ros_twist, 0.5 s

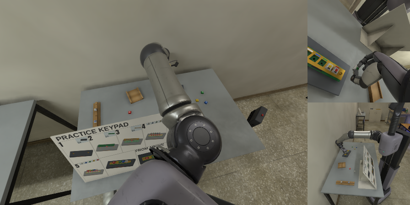R 363 -442 64, 0 1 -100, -50 87 0, 4, tips 15 27 91, 15 50 92, 5 37 56, -8 35 50. Base. Head -50 60. Camera 95 -53 676, 33 -38 -86, -76 -65 0

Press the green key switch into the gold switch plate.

twist: {linear: {x: -0.061, y: -0.080, z: -0.052}, angular: {x: -0.01, y: 0.00, z: 0.27}}
gripper: {position: 0.000}
thumb: {thumb_x: 0.000, thumb_y: 0.000, thumb_z: 0.000}
index: {index_x: 0.000, index_y: 0.000, index_z: 0.000}
middle: {middle_x: 0.000, middle_y: 0.000, middle_z: 0.000}
ring: {ring_x: 0.000, ring_y: 0.000, ring_z: 0.000}
cmd_vel: {linear: {x: 0.000, y: 0.000}, angular: {z: 0.000}}
head: {pan: 0.00, tilt: 0.00}
